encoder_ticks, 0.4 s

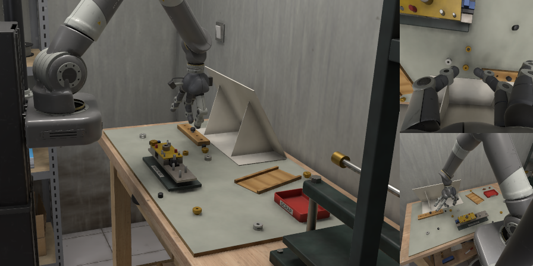R joints -22 33 9 108 -19 47 -77, 513 266 144, 0 1 -100, -19 98 1, 33, tips 0 -29 176, 30 122 160, 0 27 178, -30 124 157. Torso joints 883. Base. Camera 54 -1498 707, 25 91 -32, 97 -25 3
1793,2418,2155,3272,1830,2580,1168,33,0,-29,176,30,122,160,0,27,178,-30,124,157,883,0,0,2048

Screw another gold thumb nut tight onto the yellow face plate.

1812,2472,2174,3215,1795,2589,1008,33,0,-29,175,30,126,156,0,27,177,-30,124,158,883,0,0,2048
